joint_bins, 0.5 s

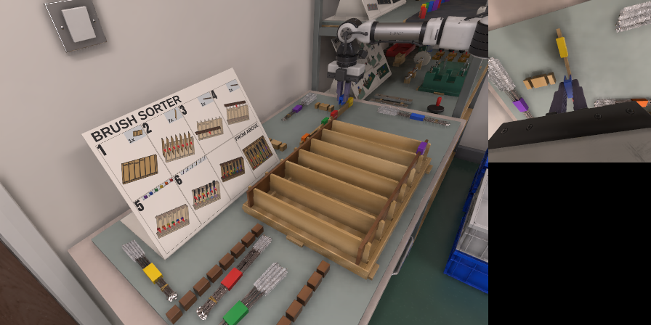R joints 52 94 -93 58 -85 89 -84, 851 -259 874, 0 0 -100, -100 0 0, 12. Torso joints 600. Base. Camera 455 673 1308, 58 -57 -58, -75 -65 -10

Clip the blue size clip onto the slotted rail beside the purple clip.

145 145 141 170 139 143 154 0 127 128 128 128
